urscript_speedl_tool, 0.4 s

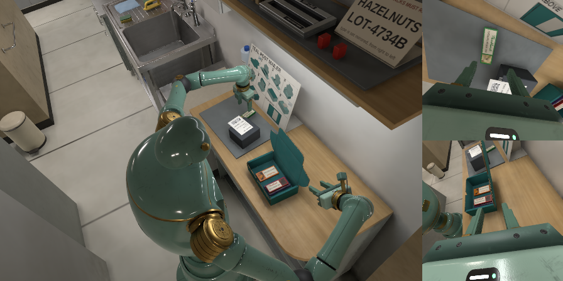R 247 1023 556, -36 57 74, 92 7 39, 40. L 6 1091 1099, 0 100 -1, 60 -1 -80, 67. Base. Camera 1212, -12 77 63, 99 16 0

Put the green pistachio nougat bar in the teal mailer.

speedl(in_tool([0.000, 0.000, 0.000, 0.00, 0.00, 0.00]), a=5) # right
rq_move(162) # right
speedl(in_tool([0.026, -0.036, 0.003, 0.00, -0.01, -0.05]), a=5) # left
rq_move(94) # left
set_base([0.000, 0.000, 0.000])
